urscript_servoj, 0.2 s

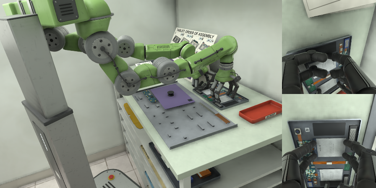R joints 26 24 54 26 131 132 -50, 573 -434 22, 0 0 -100, -91 41 0, 63, tips 18 -37 147, 18 42 147, -18 42 147, -18 -40 147. L joints -43 75 -11 22 160 68 -8, 636 -308 19, 36 -30 -88, 75 -47 47, 0, tips 0 0 146, 18 -11 108, -18 -11 108, -18 11 108. Torso joints 637. Base. Camera -306 -848 540, 58 68 -45, 72 -68 -12
servoj([0.4472, 0.4244, 0.9446, 0.4593, 2.2945, 2.3114, -0.8767]) # right
rq_move(128) # right
set_thumb([0.018, -0.037, 0.147]) # right
set_index([0.018, 0.042, 0.147]) # right
set_middle([-0.018, 0.042, 0.147]) # right
set_ring([-0.018, -0.040, 0.147]) # right
servoj([-0.7474, 1.3151, -0.1937, 0.3770, 2.7866, 1.1816, -0.1398]) # left
rq_move(255) # left
set_thumb([0.000, 0.000, 0.146]) # left
set_index([0.018, -0.011, 0.108]) # left
set_middle([-0.018, -0.011, 0.108]) # left
set_ring([-0.018, 0.011, 0.108]) # left
set_torso([0.637])
set_base([0.000, 0.000, 0.0000])

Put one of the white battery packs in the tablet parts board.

servoj([0.4466, 0.4303, 0.9465, 0.4534, 2.2903, 2.3171, -0.8814]) # right
rq_move(157) # right
set_thumb([0.018, -0.009, 0.139]) # right
set_index([0.018, 0.001, 0.136]) # right
set_middle([-0.018, 0.002, 0.136]) # right
set_ring([-0.018, -0.001, 0.135]) # right
servoj([-0.7470, 1.3375, -0.2117, 0.3292, 2.7996, 1.1508, -0.1298]) # left
set_thumb([0.002, -0.007, 0.144]) # left
set_index([0.018, -0.012, 0.108]) # left
set_ring([-0.018, 0.011, 0.109]) # left
set_torso([0.636])
set_base([0.000, 0.000, 0.0003])
